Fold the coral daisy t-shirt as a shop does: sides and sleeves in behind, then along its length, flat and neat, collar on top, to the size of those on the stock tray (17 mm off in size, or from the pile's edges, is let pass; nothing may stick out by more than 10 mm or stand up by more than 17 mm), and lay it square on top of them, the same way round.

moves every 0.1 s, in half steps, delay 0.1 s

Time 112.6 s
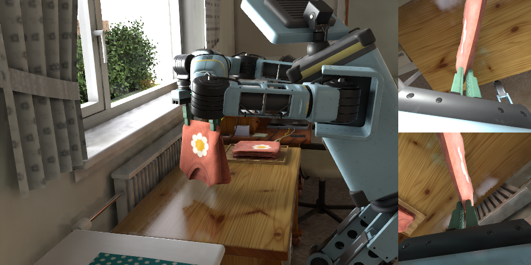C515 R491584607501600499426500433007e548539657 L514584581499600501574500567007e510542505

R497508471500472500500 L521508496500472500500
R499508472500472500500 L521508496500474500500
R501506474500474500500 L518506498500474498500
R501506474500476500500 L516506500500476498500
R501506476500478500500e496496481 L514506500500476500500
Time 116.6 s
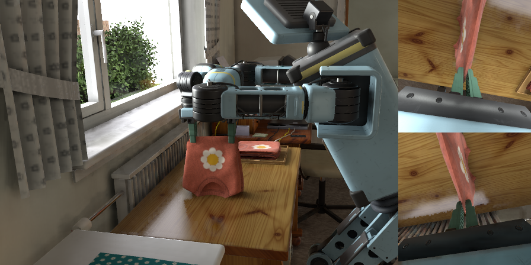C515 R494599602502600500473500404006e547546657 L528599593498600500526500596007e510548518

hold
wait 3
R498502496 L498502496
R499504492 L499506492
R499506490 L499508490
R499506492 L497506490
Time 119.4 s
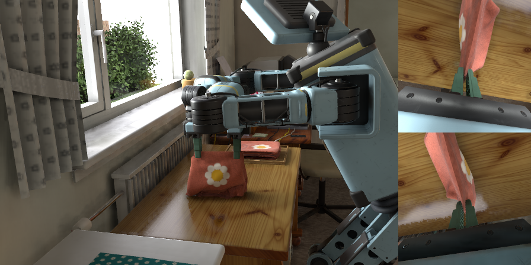C515 R498609591502600499474500403006e546553651 L532609582499600501526500596007e509554508

hold
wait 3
R496486498e498486496 L498486496
R495472493e497478490 L497472494
R495464489 L495464491
R495466489500502500500 L495466491
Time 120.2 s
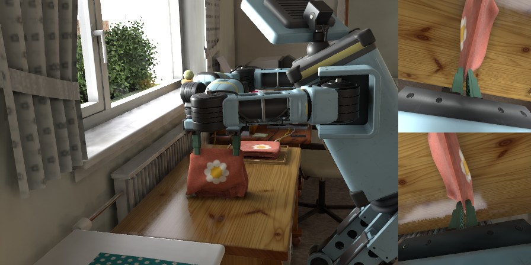C515 R497605590502600499474500403006e546550650 L531606581499600501526500596007e509552508

R493468491 L495466491
R493466491 L495466491498500502500
R495470489 L495470491
R495474489 L495474489500500500500
R493476491 L493476489
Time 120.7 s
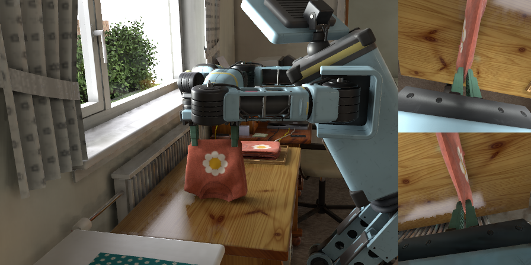C515 R496597588502600499473500404006e545546647 L530597579498600500527501596007e510547505

R493480493 L493480491
R498496502 L500496504
R504514515 L504514517
R505524523 L505524523
R505524525 L507524523
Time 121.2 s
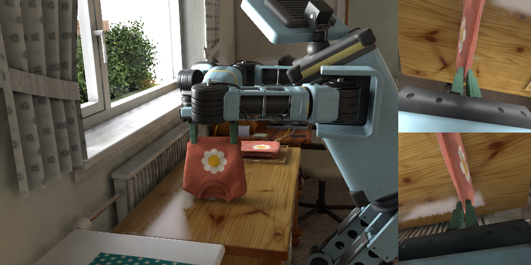C515 R496596589502600499473500404006e545545646 L530596579498600500527500596007e510546505

R507524525 L507526525
R509528527e505508527 L507528527
R507530529 L507528527
R507528529 L509528527
R509528527 L509528529
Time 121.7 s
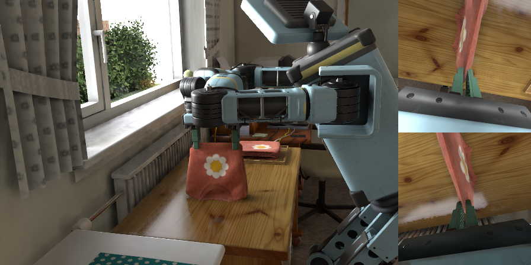C515 R497603596502600499473500404006e546548654 L531603586498600500527500596007e510550512

R507528527 L507530529
R507530529 L507530527
R507530529 L507528527
R507528527 L509528527e504508531
R507528525 L507528527
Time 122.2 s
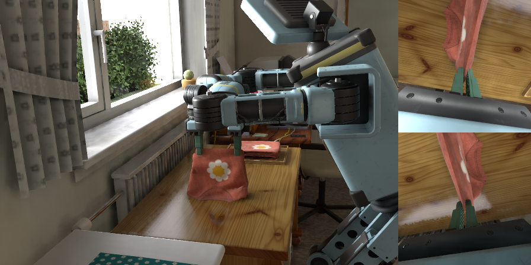C515 R500611603502600499473500404006e549553661 L533611594498600500527500596007e510555520

R507528527 L507528525
R507528525 L507530525
R507530525 L507528527
R507530525e510508519 L507528527
R507528527 L507530525
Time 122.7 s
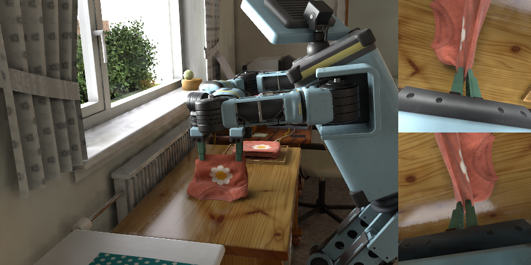C515 R502619610502600499473500404006e552557667 L535619601498600500527500596007e512559528

R507526527 L507528525
R507528527 L507528527
R507530525 L507528527
R507530525 L507528525
R507528525 L507528525
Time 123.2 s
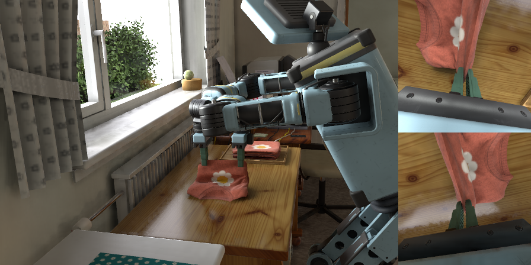C515 R504627617502600499473500404006e555560672 L537627608498600500527500596007e515563535

R507526525 L507526525
R505524525 L507522525
R505522523 L507522523
R505522523 L507522523
R505522523 L505522523
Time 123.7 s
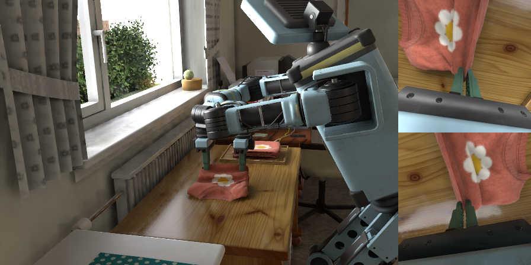C515 R505634624502600499473500404006e558564676 L539634615499600500527500596007e518568541

R505522523 L505522523
R505522523 L507522523e514506522
R505522523 L507522523
R507522523 L505522523
R507520523 L508520521
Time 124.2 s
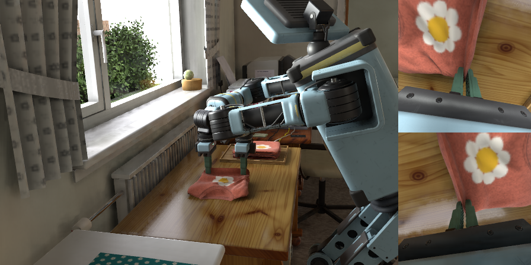C515 R507640630502600500473500404006e561566680 L541640621498600500527501596007e522570547

R502512514 L504512515
hold
hold
hold
hold
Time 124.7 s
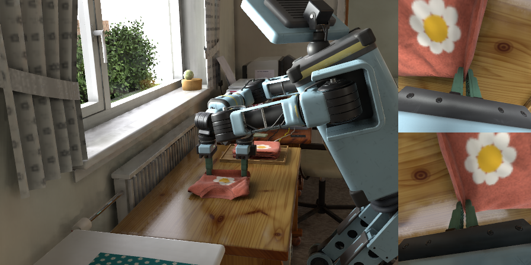C515 R508642633502600500473500404006e563567681 L542642623498600500527500596007e524572550

R500498500500500500513 L500498500500500500513
R500496500500500500528 L500496500500500500528
R502492504 L501492506
R503486510500500500520 L503486510500500500516
R504474515e506480515 L505474513
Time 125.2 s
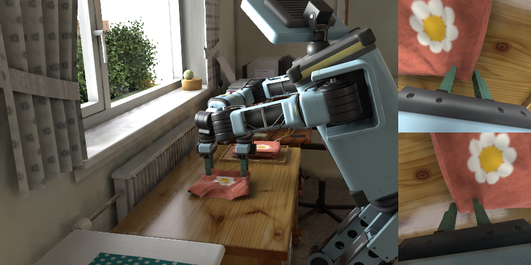C515 R508640633502600500473500404041e563567682 L542640624498600500527500596042e524572550

R503462512e506474515 L505464513
R502448504e503470510 L503450504
R498440496 L499440492500502500500
R499456490500508500500 L491454471500512500500
R501474490500516500503 L487474456500522500500
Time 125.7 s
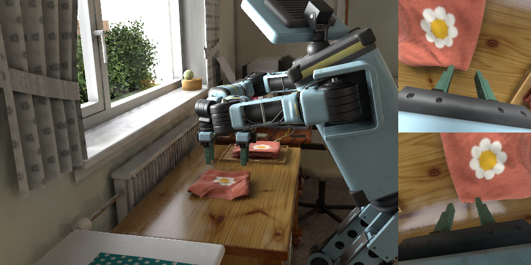C515 R508628635501600499472500404045e564561685 L542628624498600500528500596045e523566551

R503486492500520500500 L486486450500526500500e473484455
R503486492500522500495 L486486450500526500500e475484455
R505486493500522500500 L486488448498526500500e477486453
R505484493500520500500 L486486448498526500500e480486451
R503486492500520500500 L486486448498528500500
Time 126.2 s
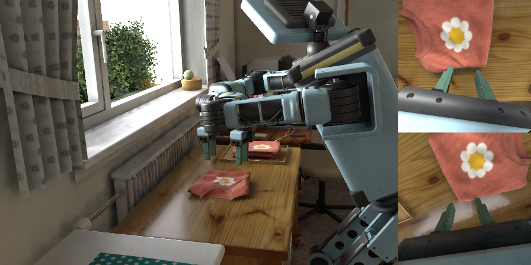C515 R509624632501600499454500411043e564559685 L538624611498600501551500586045e516562539

R503486492500520500500 L486486450500528500500
R503486492500520500500 L486486450500526500500
R503486492502522500500 L486486448498526500500
R503486492502522500503 L486486448498526500500
R503486492500520500497 L486486448498526498500
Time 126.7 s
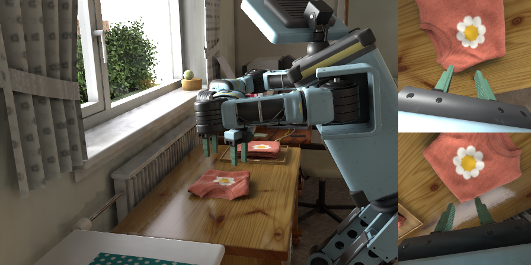C515 R510620630501600500438500422044e564557685 L534620597498600501571501571045e512559525

R503486492500520500500 L486486450500526498500
R503488490500520500500 L486488452500526500500e494482449
R506492485500518500500 L487494458500522500500
R509498479500516500500e491492491 L490500467498516500500
R507502473500518500500 L490504469498514500500
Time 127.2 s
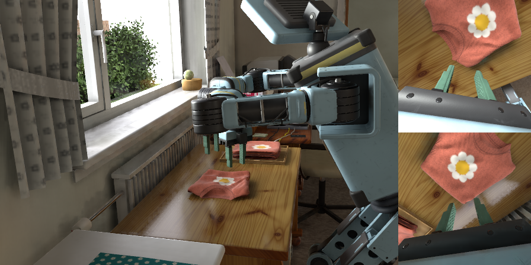C515 R511617627500600499425500434040e563556684 L531617585499600501585500553045e510556511

R508502467500520498500 L488506464500516500500
R511502461500522500500 L485506460500518500500
R513502459500524500503 L485508456500522500500
R513502457500526500500 L483508454500522500500
R513502457500528500496 L484508452500524500500
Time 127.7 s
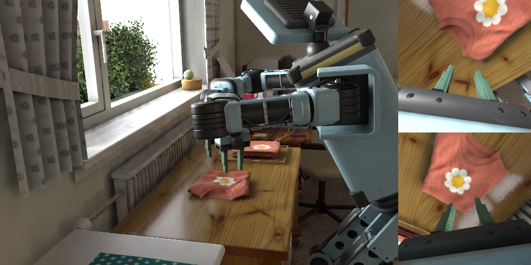C515 R514618617500600499413500451043e559556680 L527619574499600501593500538045e510556501

R514504453500530500500 L482506448498524500500e510492447
R514504451500530500497 L482508446498524500500e512492447
R514502451500530500500 L480508447500526500500e515494443
R516504452500530500500 L480508447500526500500
R514502451500530500500 L480506445500526500500
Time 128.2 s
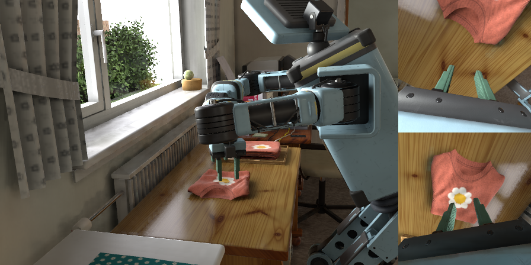C515 R517618604500600499403500477038e555558672 L522621560500600501599500515045e513555486

R514502451500530500500 L482508446500524500500
R514502451500528500503 L482508448500524500500
R514502453500528500500 L482508449500524500500
R511502457502526500500 L483508454498522500500
R511502461502526500495 L485506456498522502500
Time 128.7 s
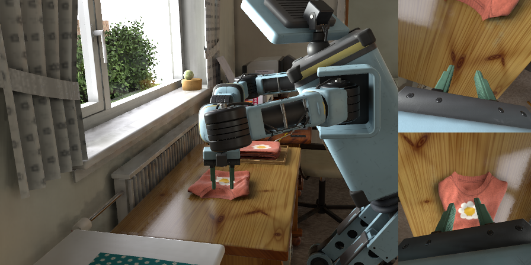C515 R521619591500600500400500504041e551560663 L517623546500600501600500492045e519555471

R510504463500524500500 L485506458500520502500
R510502465500520500500e491500475 L486506462500518500500e520492466
R510502469500518500500e492496479 L490506467500516500500
R507500475500516500500 L489502473500512500500
R504500486 L494502483
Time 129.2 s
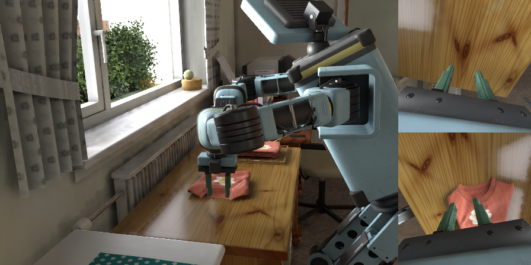C515 R523620582500600500403500524036e548560655 L514625536500600501597501475045e524554462

L498502496500502500500
hold
hold
R502510500
R506520501
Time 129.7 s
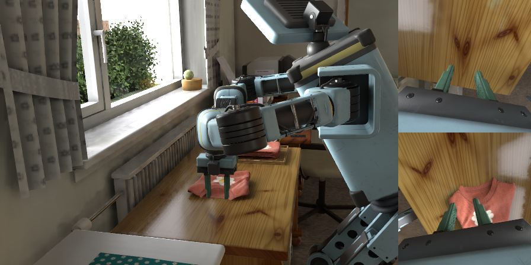C515 R524620581500600500403500526036e547560654 L513625534500600501596501473045e525554460

R508528501
R506532501
R508536501
R508538503
R510542503500502502500
